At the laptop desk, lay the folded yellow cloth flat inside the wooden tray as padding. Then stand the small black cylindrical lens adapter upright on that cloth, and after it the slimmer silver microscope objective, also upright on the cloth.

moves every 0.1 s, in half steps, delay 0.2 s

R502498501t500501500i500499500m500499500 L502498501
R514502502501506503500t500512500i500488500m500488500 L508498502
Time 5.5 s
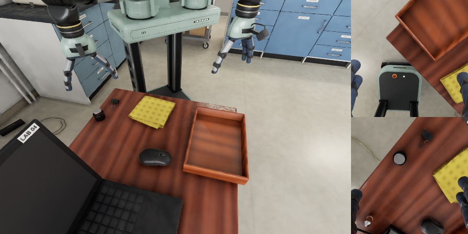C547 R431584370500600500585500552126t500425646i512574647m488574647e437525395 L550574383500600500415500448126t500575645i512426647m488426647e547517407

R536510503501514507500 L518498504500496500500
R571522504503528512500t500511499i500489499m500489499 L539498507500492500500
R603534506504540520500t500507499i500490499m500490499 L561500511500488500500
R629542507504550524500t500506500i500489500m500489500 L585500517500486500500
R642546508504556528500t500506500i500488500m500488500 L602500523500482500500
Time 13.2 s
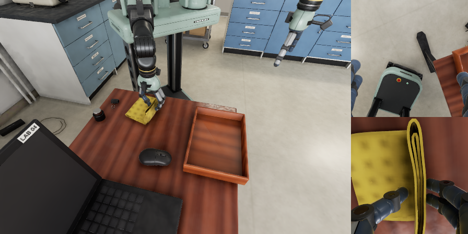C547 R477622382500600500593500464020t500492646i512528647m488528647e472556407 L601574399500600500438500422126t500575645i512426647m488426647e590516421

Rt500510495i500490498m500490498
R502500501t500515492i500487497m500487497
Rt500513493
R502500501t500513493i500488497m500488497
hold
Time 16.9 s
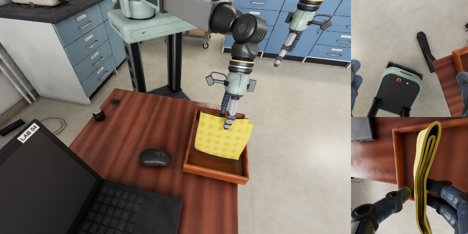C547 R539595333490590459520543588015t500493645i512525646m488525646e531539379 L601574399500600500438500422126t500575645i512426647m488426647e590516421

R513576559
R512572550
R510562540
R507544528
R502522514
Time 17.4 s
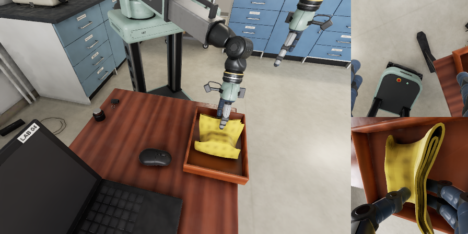C547 R542614347490590458520543588015t500493645i512525646m488525646e533556393 L601574399500600500438500422126t500575645i512426647m488426647e590516421

hold
R499500502
hold
Ri500489497m500489497
Rt500505498i500495499m500495499
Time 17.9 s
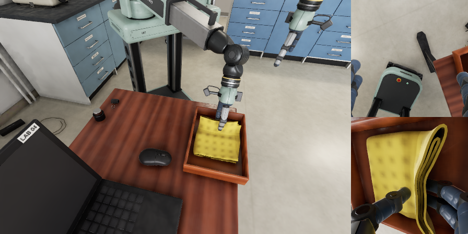C547 R543618350491590458520543588015t500493645i512525646m488525646e534559395 L601574399500600500438500422126t500575645i512426647m488426647e590516421

R501496503t500499500i500501500m500501500
R502496505t500498500i500502500m500502500
R501496507t500496500i500504500m500504500
R502496510t500481500i500512500m500512500
R502494510t500468500i500521500m500521500
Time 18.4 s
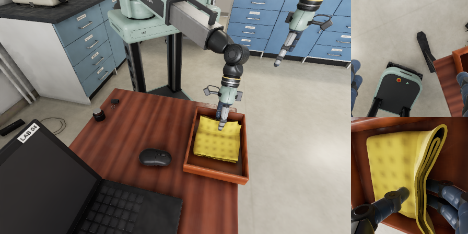C547 R543618351491590458520543588020t500491645i512528646m488528646e534559395 L601574399500600500438500422126t500575645i512426647m488426647e590516421

R502494510t500473500i500518500m500517500
R502496510i500508500m500507500
R504484515i500498500m500498500
R506462525i500493500m500494500
R501434527503502499500
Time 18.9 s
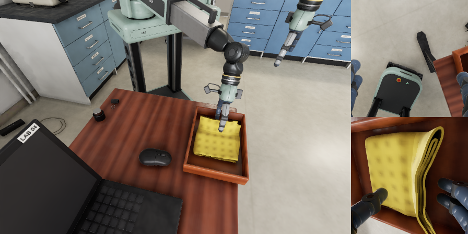C547 R544617353491590458520543588067t500461645i512545647m488545647e534558397 L601574399500600500438500422126t500575645i512426647m488426647e590516421

R489414524503504499500
R453422516508512497500m500498500
R406454512514520493500
R370484510520530490500
R354500512523534489500
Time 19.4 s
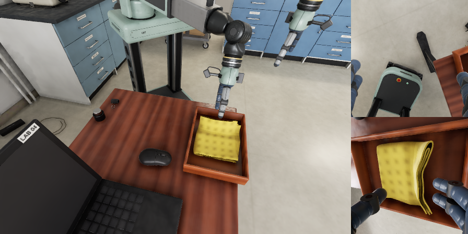C547 R537603358490592463527538588062t500460645i512540647m488540647e528545400 L601574399500600500438500422126t500575645i512426647m488426647e590516421

R349504512522536490500
R349504512522536490500
R349504512523536493500
R352504511522536495500
R352506511523536497500
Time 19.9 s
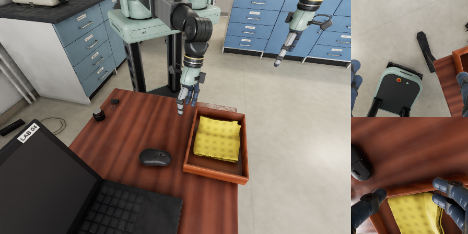C547 R504604361491598482552520583062t500460645i512539647m488539647e500543395 L601574399500600500438500422126t500575645i512426647m488426647e590516421

R350506510522538499500
R349506512522538499500
R349504512522538501500
R351504513521536503500
R352506511522536506500
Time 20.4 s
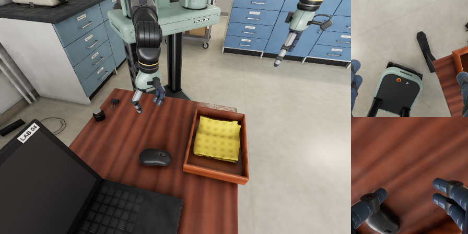C547 R471605364490600502574506567062t500460645i512539647m488539647e473543387 L601574399500600500438500422126t500575645i512426647m488426647e590516421

R352506511522536506500
R350506510523536506500
R355512513521534507500
R366522513520530509500
R399534513514524509500
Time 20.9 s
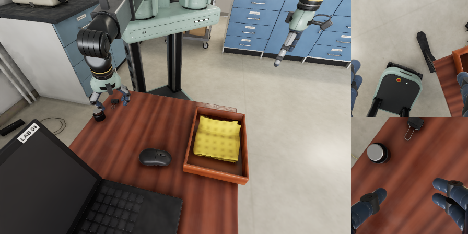C547 R438607366490597521590499544062t500460645i512539647m488539647e446546378 L601574399500600500438500422126t500575645i512426647m488426647e590516421

R440544510508514506500
R475540506
R494524504
hold
R500500500500500500500
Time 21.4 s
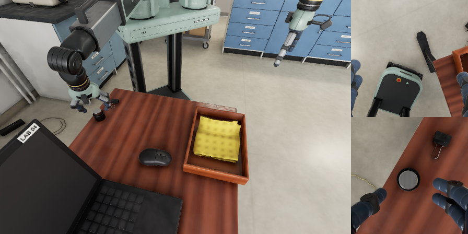C547 R424615368490595528594500534062t500460645i512539647m488539647e435553375 L601574399500600500438500422126t500575645i512426647m488426647e590516421

hold
Lt500499500i500501500m500501500
L491502491497498501500t500488500i500512500m500512500
L475508478493494501500
L450518455488490503500t500489500i500511500m500511500
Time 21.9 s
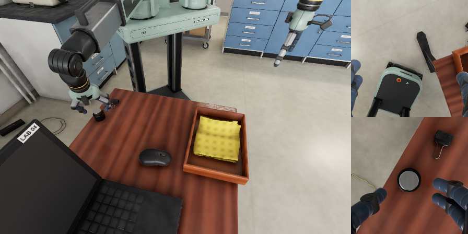C547 R424616368490595529594500534062t500460645i512539647m488539647e435554375 L601574399500600500438500421126t500572646i512429647m488429647e590516421

L429526434482486505500t500493499i500511499m500511499
L412530420479482508500t500494500i500511500m500511500
L404532412476478509500t500494500i500510500m500510500
L402534411476478509500t500494500i500505500m500505500
L403536409475478511500t500495500i500501500m500501500
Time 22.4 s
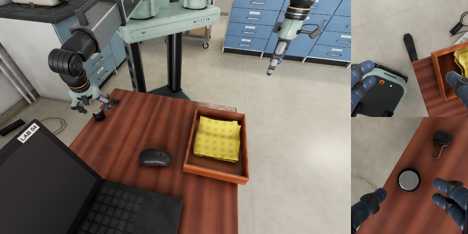C547 R424616368490595529594500534062t500460645i512539647m488539647e435554375 L585580384497599487448487416093t500558646i512447647m488447647e578522415

L401536408473480510500t500496501i500507500m500507500
L401536410474480512500t500498500i500501500m500501500
L401534410474480512500i500502500m500502500
L402536411474480514500t500498499i500498500m500498500
L403536409474482514500i500498500m500498500
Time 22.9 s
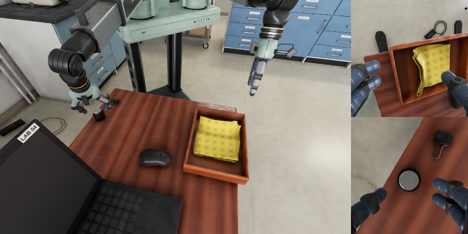C547 R424616368490595529594500534062t500460645i512539647m488539647e435554375 L563588363492595468464468413083t500552646i512452647m488452647e562531407

L402536411473482516500
L415546421476484513500
L436564444480488510500
L462574472
L487576499
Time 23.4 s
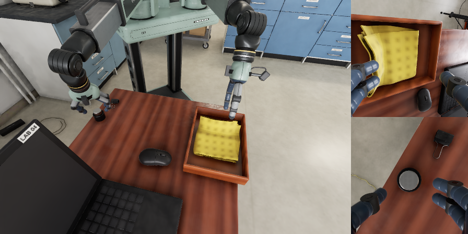C547 R424616368490595529594500534062t500460645i512539647m488539647e435554375 L544596346489587452478451416083t500551645i512450647m488450647e549540400

L501568518497500501500
L506558529
L508548530
L509540528
L506526520
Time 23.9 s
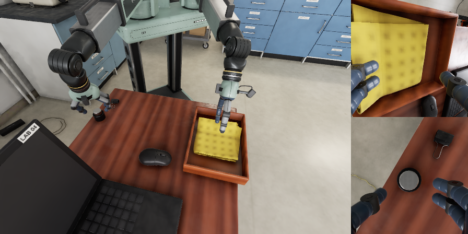C547 R424616368490595529594500534062t500460645i512539647m488539647e435554375 L542613347488585448480447418083t500551645i512450647m488450647e546557403

L505514513
hold
hold
hold
R501500503 L502474505i500498500m500498500
R501502503 L506446511
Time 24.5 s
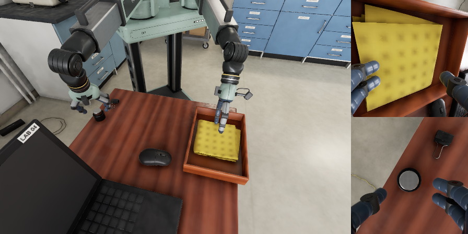C547 R424616368490595529594500534062t500460645i512539647m488539647e435554375 L543616350488585448480447418082t500551645i512451647m488452647e547560406

R500508504 L515414525502500501500
R499512506 L529402538504502500500
R499518506 L556410559511504496500
R498520508 L580428579514508493500
R498524508 L604450594519510493500
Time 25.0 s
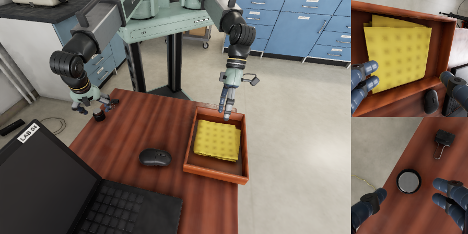C547 R424618369490595529594500534062t500460645i512539647m488539647e435556376 L547600356488586451479449416084t500551645i512450647m488450647e551546411

R498526510 L614464601520512494500
R498526510 L621472604523512493500
R498524510 L621472604523514493500
R498522508 L620474604523514493500
R499518506 L611476598520512494500
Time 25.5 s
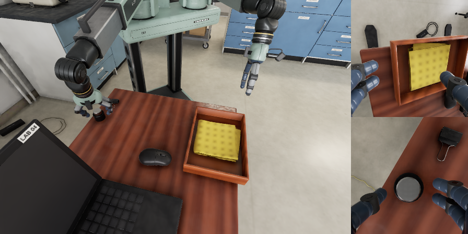C547 R423624371490595529594500534062t500460645i512539647m488539647e434561378 L572592378489593465469464412084t500551645i512450647m488450647e570535423

R500512504 L591482579518510495500
R498508504 L568486558512508497500
L538492533
L517496515504502500500
R502498501 L505498504503500499500
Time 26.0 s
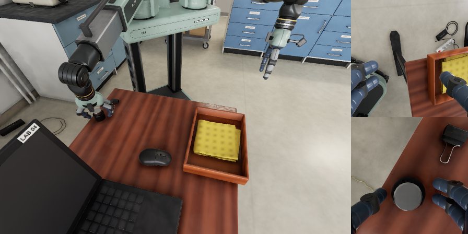C547 R422627372490595529594500534062t500460645i512539647m488539647e434563379 L590588394490597476462474411084t500551645i512450647m488450647e585530431

hold
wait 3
L501500498
hold
hold
hold
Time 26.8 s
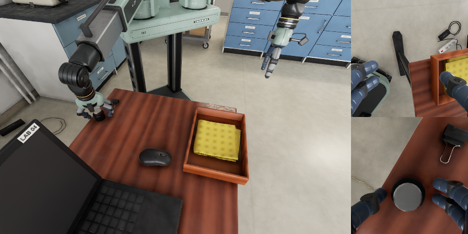C547 R423627372490595529594500534062t500460645i512539647m488539647e434563379 L591588395490597478461476411084t500551645i512450647m488450647e585530431

Rt500505500i500495500m500495500
hold
Rt500505500i500495500m500495500
Rt500505500i500495500m500495500
Rt500505500i500495500m500495500
Rt500505500i500495500m500495500
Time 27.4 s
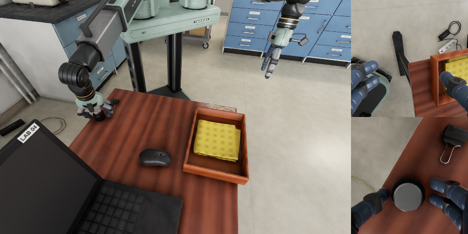C547 R423627372490595529594500534053t500465645i512535647m488535647e434563379 L591588395490597478461476411084t500551645i512450647m488450647e585530431

Rt500505500i500495500m500495500
Rt500505500i500495500m500495500
Rt500505500i500495500m500495500
Rt500501500i500495500m500495500
Rt500502500i500498500m500498500
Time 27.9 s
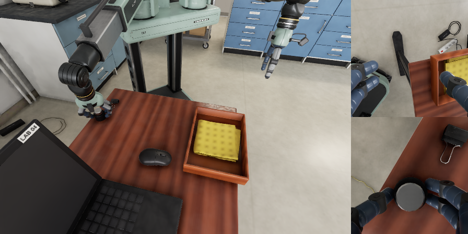C547 R423627372490595529594500534038t500471646i512527647m488527647e434563379 L591588395490597478461476411084t500551645i512450647m488450647e585530431

Rt500507498i500495498m500495498
Rt500513496i500492497m500492497
Rt500514496i500491497m500490497
Rt500514496i500490498
L502498501
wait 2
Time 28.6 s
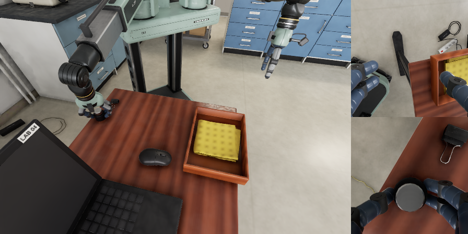C547 R423627372490595529594500534036t500473645i512526646m488526646e434563379 L591588395490597478461476411084t500551645i512450647m488450647e585530431

R501472498
R506446496500502500500
R525424489500512500500
R552418482500526500500
R588430472500546500500
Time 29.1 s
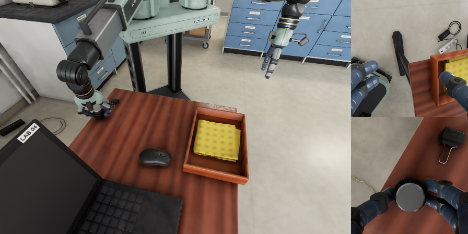C547 R423622371490595528594500533036t500473645i512526647m488526646e435557378 L591588395490597478461476411084t500551645i512450647m488450647e585530431

R618448464500564500500
R636462459500574500500
R643466458500578500500
R645470457501578498500
R647472458501578498500
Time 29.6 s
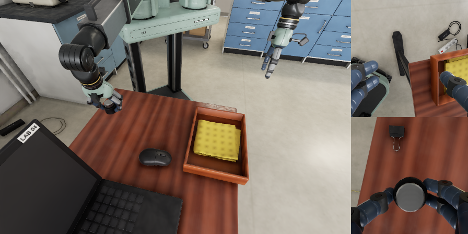C547 R446609364502595530600501493036t500473645i512526647m488526646e449548370 L591588395491597478461476411084t500551645i512450647m488450647e585530431

R647476458501578498500
R647482458501580498500
R647488458499580497500
R647492458498580499500
R649496459498580499500
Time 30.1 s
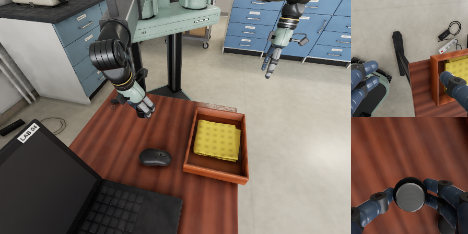C547 R478604355518595524578501438036t500473645i512526647m488526646e468544365 L591588395491597478461476411084t500551645i512450647m488450647e585530431

R649500459498580499500
R649506459499580497500
R649508459499580497500
R647512458498580499500
R644516461498578499500
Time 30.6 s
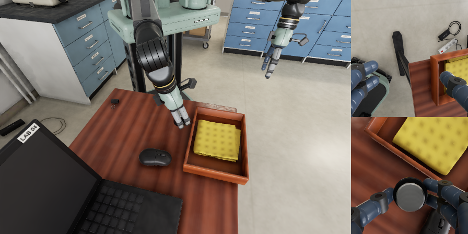C547 R508604346528595511534501406036t500473645i512526647m488526646e486544364 L591588395491597478461476411084t500551645i512450647m488450647e585530431

R622532466498566499500
R593548475498550499500
R556560484498530499500
R526558492498516499500
R507540499
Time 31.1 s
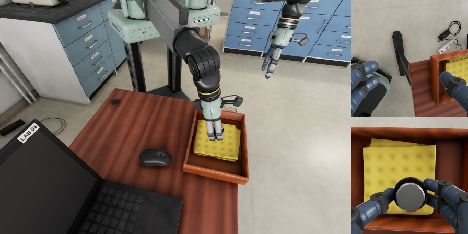C547 R537610338529595495481501402036t500473645i512526647m488526646e510549363 L591588395490597478461476411084t500551645i512450647m488450647e585530431

hold
R499504502498500499500
hold
hold
hold
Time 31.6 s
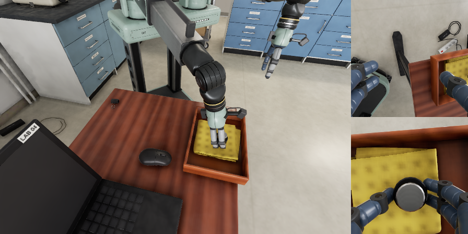C547 R541618336529595493475500403036t500473645i512526647m488526646e513556364 L591588395490597478462476411084t500551645i512450647m488450647e585530431

hold
R498496499
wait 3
R500502500
R499508502
R499510502
R499508502t500510497i500492498m500493498
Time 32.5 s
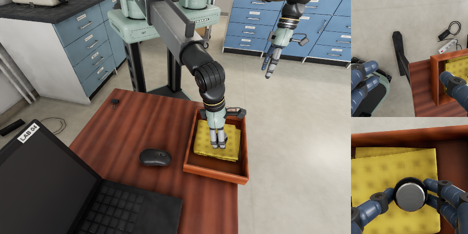C547 R540619336530595492475500403036t500473645i512526647m488526646e513557364 L591588395490597478461476411084t500551645i512450647m488450647e585530431

Rt500503499i500497499m500498499
Rt500499500i500501500m500501500
Rt500497500i500503500m500503500
Rt500495500i500505500m500505500
Rt500492500i500509500m500508500
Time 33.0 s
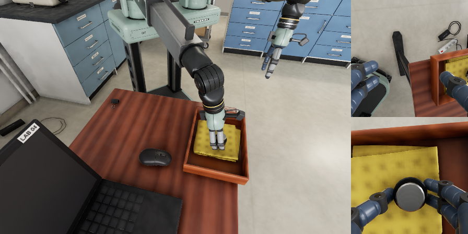C547 R540620336530595492475500403038t500472645i512527647m488527646e512558364 L591588395490597478462476411084t500551645i512450647m488450647e585530431

Ri500506500m500506500
Rt500496500
hold
hold
R497470501t500496500i500504500m500504500
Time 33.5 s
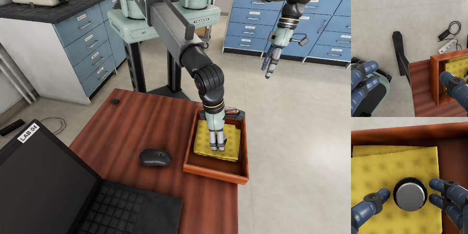C547 R540620336530595492475500403054t500464645i512535647m488535646e512558364 L591588395490597478462476411084t500551645i512450647m488450647e585530431

R497440501
R495412502
R486406502500502500500t500505500i500495500m500495500
R447426504499512502500t500505500i500495500m500495500
R404456507497522501500i500495500
R372484509497532501500t500505500i500495500m500495500
